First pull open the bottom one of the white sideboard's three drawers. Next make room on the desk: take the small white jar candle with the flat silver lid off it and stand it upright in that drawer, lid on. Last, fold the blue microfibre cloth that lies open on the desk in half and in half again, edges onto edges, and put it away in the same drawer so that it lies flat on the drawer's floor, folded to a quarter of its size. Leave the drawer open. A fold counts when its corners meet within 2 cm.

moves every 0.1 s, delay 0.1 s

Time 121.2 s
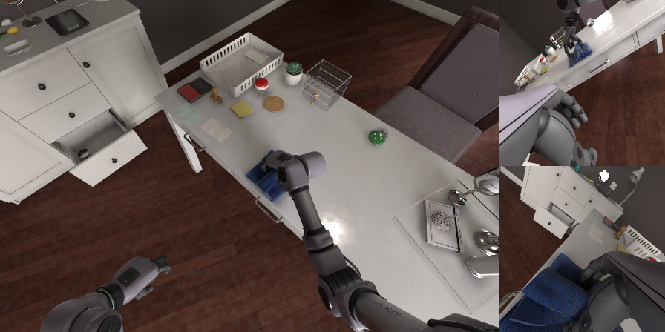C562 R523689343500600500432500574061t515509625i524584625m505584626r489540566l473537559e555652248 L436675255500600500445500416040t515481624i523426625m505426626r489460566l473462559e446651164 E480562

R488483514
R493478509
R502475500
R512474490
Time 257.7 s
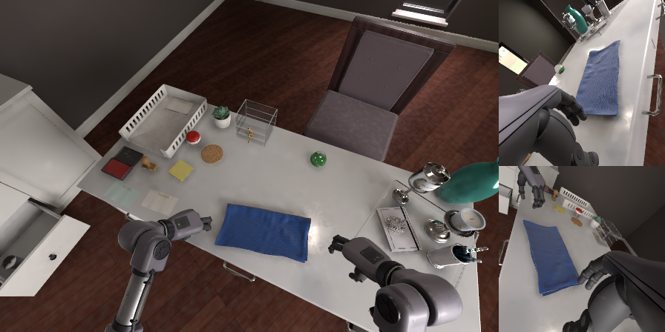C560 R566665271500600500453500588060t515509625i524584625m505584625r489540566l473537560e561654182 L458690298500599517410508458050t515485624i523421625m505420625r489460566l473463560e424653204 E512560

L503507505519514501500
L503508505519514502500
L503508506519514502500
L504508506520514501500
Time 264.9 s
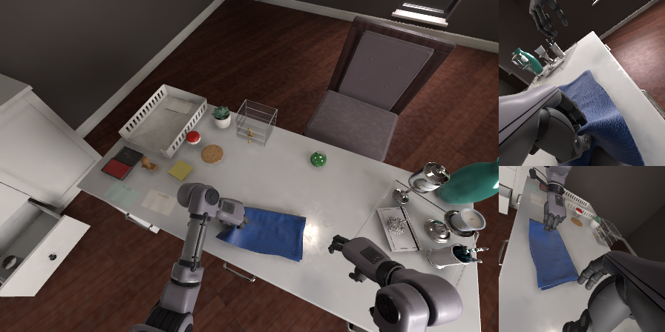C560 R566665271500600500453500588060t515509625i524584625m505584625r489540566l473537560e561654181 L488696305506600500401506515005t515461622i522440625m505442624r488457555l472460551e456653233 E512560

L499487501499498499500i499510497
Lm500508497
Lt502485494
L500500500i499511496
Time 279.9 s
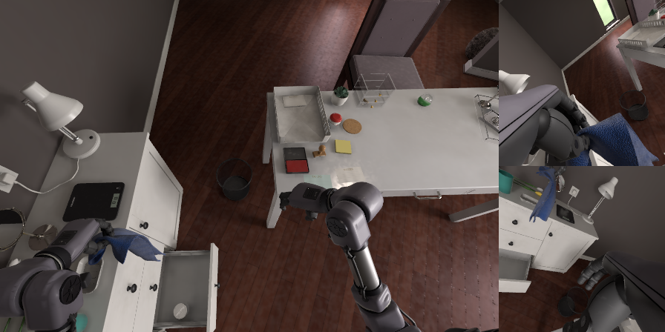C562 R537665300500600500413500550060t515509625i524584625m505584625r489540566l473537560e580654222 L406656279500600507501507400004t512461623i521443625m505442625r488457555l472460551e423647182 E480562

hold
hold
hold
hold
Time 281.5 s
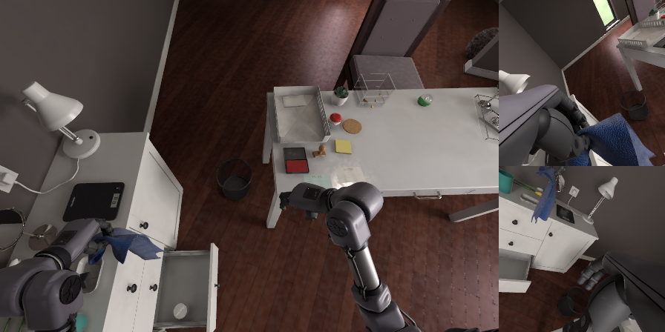C562 R537665300500600500413500550060t515509625i524584625m505584625r489540566l473537560e580654222 L406656279500600507501507400004t512461623i521443625m505442625r488457555l472460551e423647182 E480562

hold
hold
hold
hold
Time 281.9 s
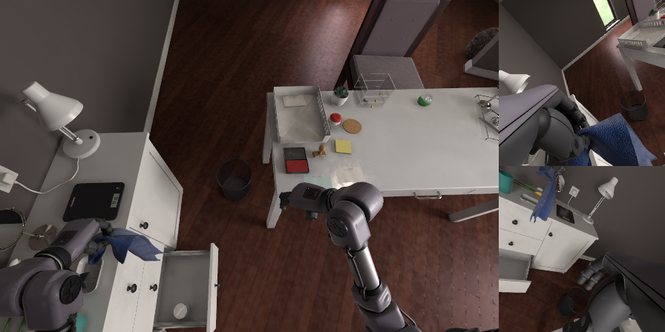C562 R537665300500600500413500550060t515509625i524584625m505584625r489540566l473537560e580654222 L406656279500600507501507400004t512461623i521443625m505442625r488457555l472460551e423647182 E480562

hold
hold
hold
hold
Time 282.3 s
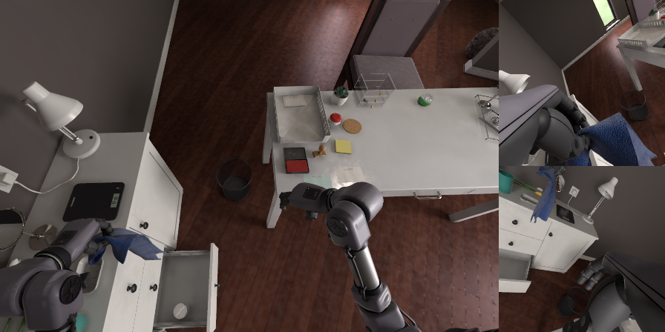C562 R537665300500600500413500550060t515509625i524584625m505584625r489540566l473537560e580654222 L406656279500600507501507400004t512461623i521443625m505442625r488457555l472460551e423647182 E480562

hold
hold
hold
L500500500
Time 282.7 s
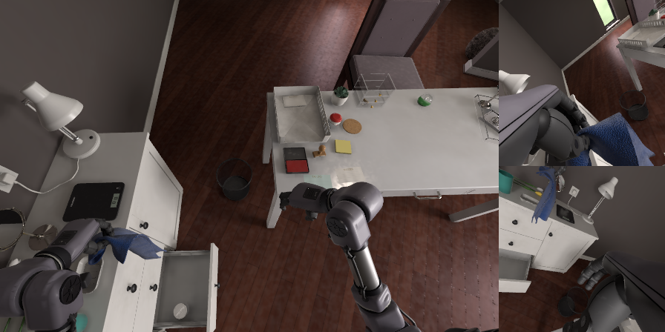C562 R537665300500600500413500550060t515509625i524584625m505584625r489540566l473537560e580654222 L406656279500600507501507400004t512461623i521443625m505442625r488457555l472460551e423647182 E480562

R500502500 L500502500
R500505500e500505500 L500505500e500505500
R500508500e500509500 L500508500e499509500
R500511500e500513501 L500511500e499512500
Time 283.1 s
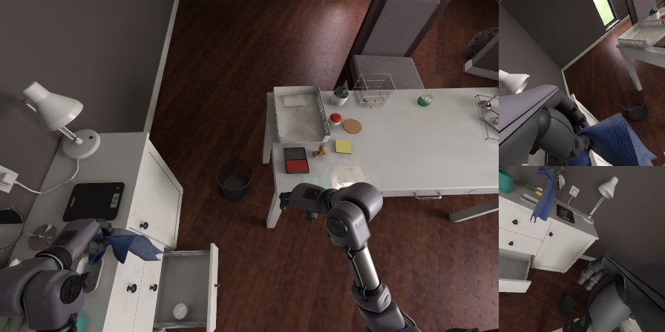C562 R537666300500600500413500550060t515509625i524584625m505584625r489540566l473537560e580654222 L406656279500600507501507400004t512461623i521443625m505442625r488457555l472460551e423647182 E480562

R500514500e500515501 L500513500e499515500
R500518500e500519500 L500518500e500519500
R500521500e500521500 L500521500e500521500
R500523500e500522499 L500524500e501522499
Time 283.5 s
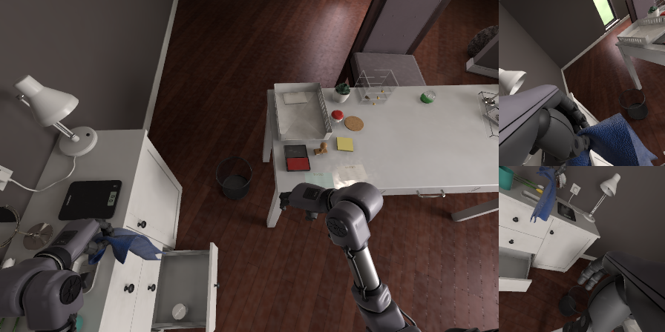C562 R537665300500600500413500550060t515509625i524584625m505584625r489540566l473537560e580654222 L406656279500600507501507400004t512461623i521443625m505442625r488457555l472460551e423647182 E480562

R500527500e499522497 L500526500e502523499
R500527500e499522497 L500526500e503523499
R500524500e500522499 L500523500e501522500
R500522500e500522500 L500522500e500522500
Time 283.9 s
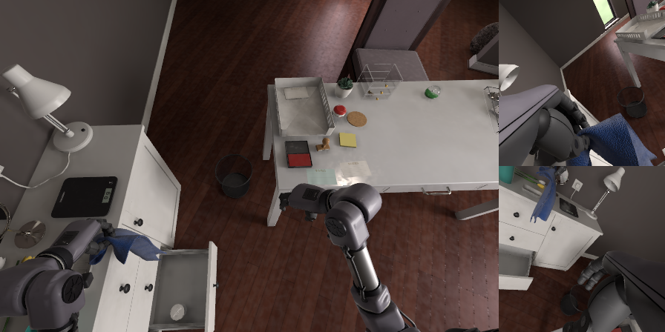C562 R537667300500600500414500550060t515509625i524584625m505584625r489540566l473537560e580655221 L406657279500600507501507400004t512461623i521443625m505442625r488457555l472460551e424649182 E480562

R500521500e500522500 L500521500e500522500
R500522500e500522500 L500522500e500522500
R500521500e500521500 L500522500e500521500
R500521500e500521500 L500521500e500521500
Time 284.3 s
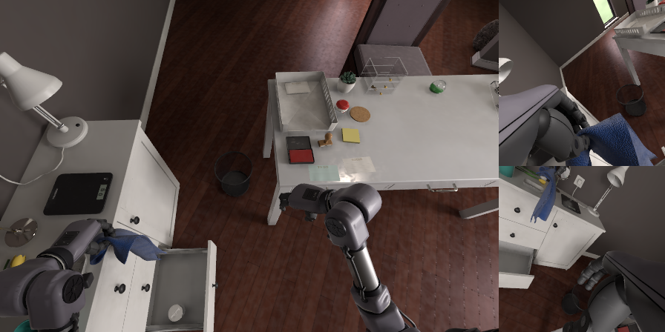C562 R537667300500600500414500550060t515509625i524584625m505584625r489540566l473537560e580655221 L406657279500600507501507400004t512461623i521443625m505442625r488457555l472460551e424649182 E480562

R500522500e500522500 L500522500e500522500
R500521500e500522500 L500520500e499522500
R500522500e500522500 L500522500e500522500
R500521500e500522500 L500521500e500522500
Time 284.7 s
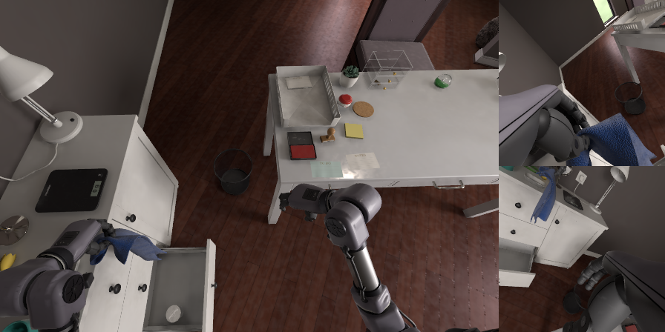C562 R537667300500600500413500550060t515509625i524584625m505584625r489540566l473537560e580654221 L406657279500600507501507400004t512461623i521443625m505442625r488457555l472460551e424648182 E480562

R500521500e500522500 L500521500e500522500
R500522500e500522500 L500522500e500522500
R500522500e500522500 L500522500e500522500
R500522500e500522500 L500522500e500522500
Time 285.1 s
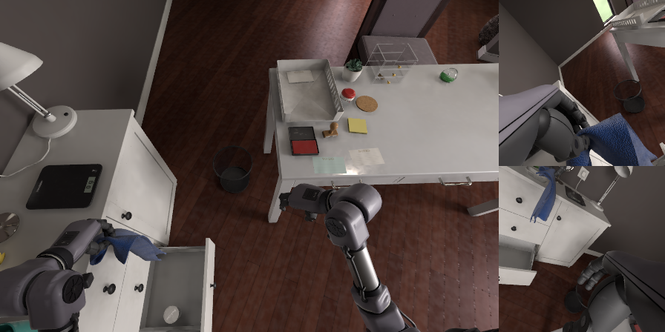C562 R537667300500600500413500550060t515509625i524584625m505584625r489540566l473537560e580655221 L406657279500600507501507400004t512461623i521443625m505442625r488457555l472460551e424649182 E480562

R500520500e500522501 L500520500e499521501
R500522500e500522500 L500522500e500522500
R500522500e500522500 L500522500e500522500
R500522500e500522500 L500522500e500522500
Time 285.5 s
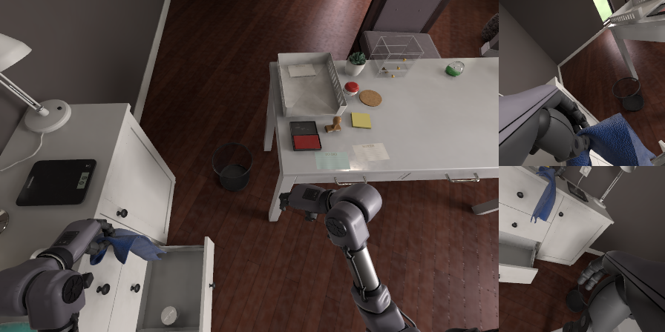C562 R537667300500600500413500550060t515509625i524584625m505584625r489540566l473537560e580654221 L406657279500600507501507400004t512461623i521443625m505442625r488457555l472460551e424648182 E480562

R500522500e499521500 L500521500e500521500
R500522500e500522500 L500522501e500522500
R500522500e500522500 L500522500e500522500
R500521500e500522501 L500521500e500522500
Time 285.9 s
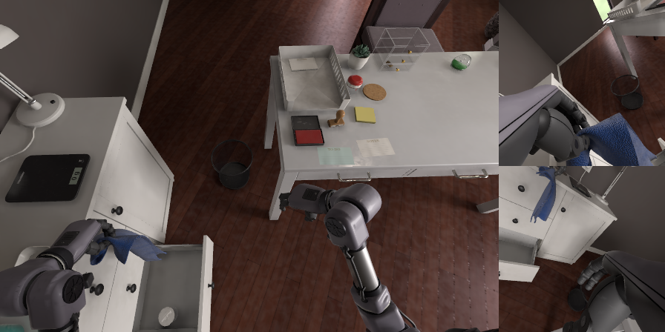C562 R537667300500600500413500550060t515509625i524584625m505584625r489540566l473537560e580654221 L406657279500600507501507400004t512461623i521443625m505442625r488457555l472460551e424648182 E480562

R500522500e500522500 L500522500e500522500
R500521500e500521500 L500521500e500521500
R500523500e500521500 L500522500e500522500
R500522500e500522500 L500522500e500522500
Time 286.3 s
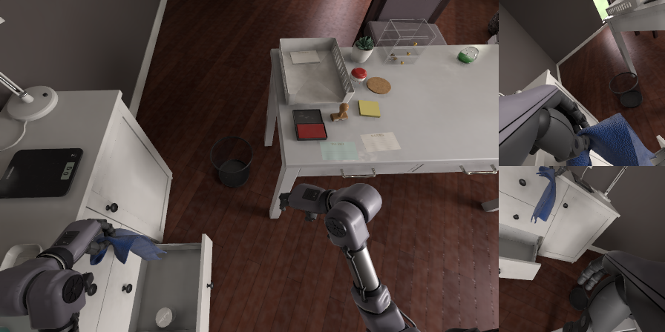C562 R537667300500600500413500550060t515509625i524584625m505584625r489540566l473537560e580654221 L406657279500600507501507400004t512461623i521443625m505442625r488457555l472460551e424648182 E480562

R500521500e500522500 L500521500e500522500
R500521500e500522500 L500521500e500521500
R500522500e500521500 L500521500e500521500
R500522500e499522500 L500522500e500522500
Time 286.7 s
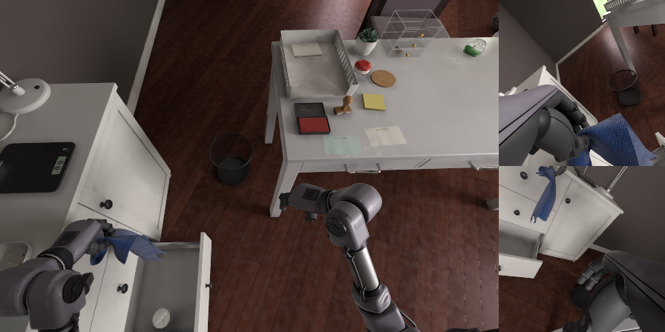C562 R537667300500600500413500550060t515509625i524584625m505584625r489540566l473537560e580654221 L406657279500600507501507400004t512461623i521443625m505442625r488457555l472460551e424648182 E480562

R500522500e499522500 L500522500e500522500
R500521500e500522501 L500521500e500522500
R500521500e500522500 L500521500e500521500
R500520500e500522501 L500520500e499521500
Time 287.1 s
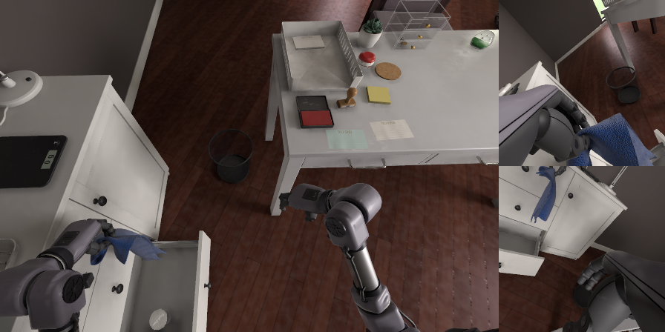C562 R537667300500600500413500550060t515509625i524584625m505584625r489540566l473537560e580654221 L406657279500600507501507400004t512461623i521443625m505442625r488457555l472460551e424648182 E480562

R500519500e500522502 L500519500e498521501
R500515500e500521504 L500514500e496519502
R500512501e500516503 L500511501e498515501
R500508501e500510501 L500508501e499509501
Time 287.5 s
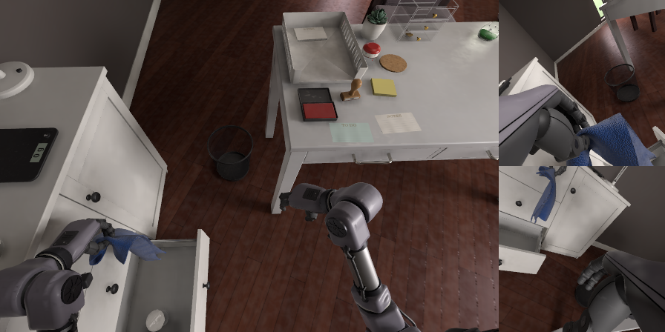C562 R537666300500600500413500550060t515509625i524584625m505584625r489540566l473537560e580654222 L406656279500600507501507400004t512461623i521443625m505442625r488457555l472460551e423647182 E480562

R500505500e500504500 L500505500e500504500
hold
hold
hold
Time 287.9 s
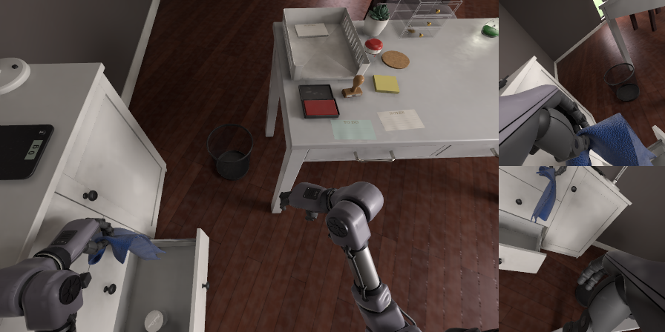C562 R537665300500600500413500550060t515509625i524584625m505584625r489540566l473537560e580654222 L406655279500600507501507400004t512461623i521443625m505442625r488457555l472460551e423647183 E480562

hold
hold
L500501500
R500504500e500504500 L500504500e500504500
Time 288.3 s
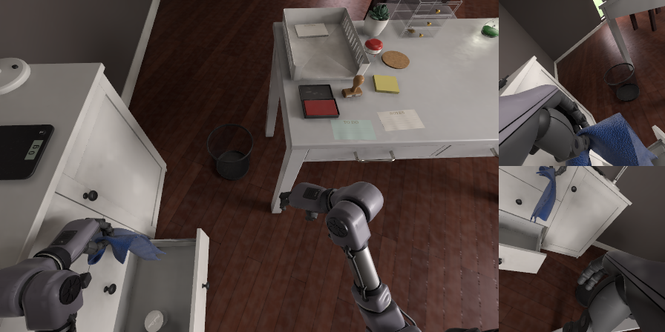C562 R537665300500600500413500550060t515509625i524584625m505584625r489540566l473537560e580654222 L406655279500600507501507400004t512461623i521443625m505442625r488457555l472460551e423647182 E480562

R500510500e500510500 L500510500e500510500
R500517500e500517500 L500517500e500517500
R500521500e500520500 L500521500e500521500
R500527500e499523498 L500527500e502523499
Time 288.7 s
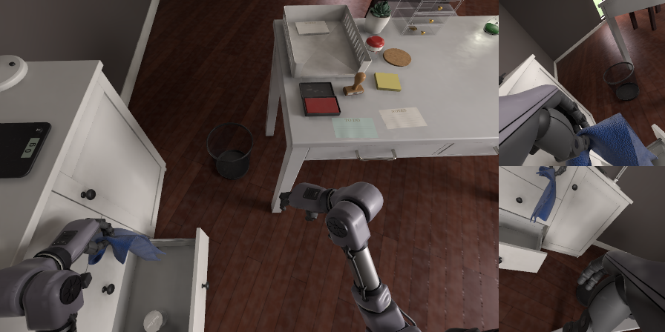C562 R537665300500600500413500550060t515509625i524584625m505584625r489540566l473537560e580654222 L406656279500600507501507400004t512461623i521443625m505442625r488457555l472460551e423647182 E480562

R500528500e499522497 L500528500e503524499
R500525500e500522498 L500525500e502523499
R500522500e500522500 L500521500e500522500
R500521500e500522500 L500521500e500522500
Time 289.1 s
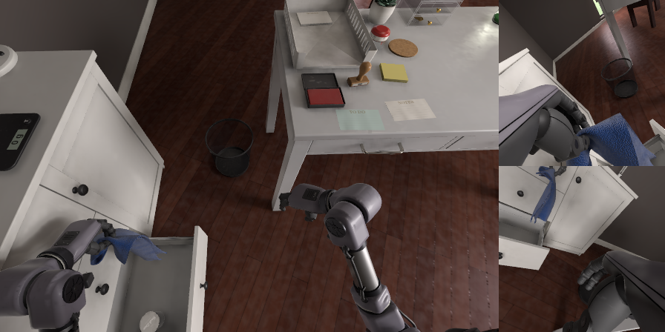C562 R537667300500600500413500550060t515509625i524584625m505584625r489540566l473537560e580654221 L406657279500600507501507400004t512461623i521443625m505442625r488457555l472460551e424648182 E480562

R500522500e500522500 L500522500e500522500
R500522500e500522500 L500522500e500522500
R500523500e500523500 L500522500e500522500
R500521500e500522500 L500521500e500522500
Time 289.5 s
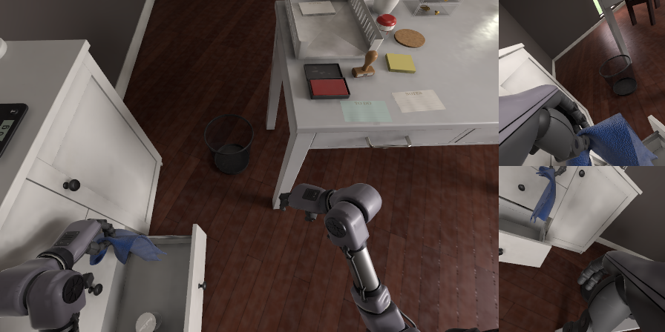C562 R537667300500600500413500550060t515509625i524584625m505584625r489540566l473537560e580654221 L406657279500600507501507400004t512461623i521443625m505442625r488457555l472460551e424648182 E480562

R500520500e500522501 L500520500e500521500
R500521500e500522501 L500521500e500522500
R500522500e500522500 L500522500e500522500
R500523500e499522500 L500523500e500522500
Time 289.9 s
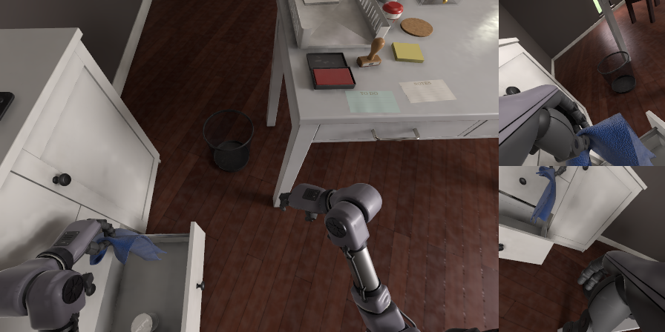C562 R537667300500600500413500550060t515509625i524584625m505584625r489540566l473537560e580654221 L406657279500600507501507400004t512461623i521443625m505442625r488457555l472460551e424648182 E480562

R500521500e500522501 L500521500e499521501
R500518500e500522503 L500517500e497521502
R500511500e500517504 L500510501e496516502
L500505501
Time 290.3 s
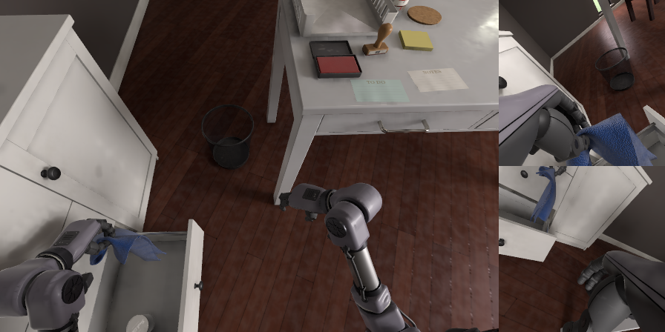C562 R537666300500600500413500550060t515509625i524584625m505584625r489540566l473537560e580654221 L406656279500600507501507400004t512461623i521443625m505442625r488457555l472460551e423648182 E480562

hold
hold
hold
R500501500
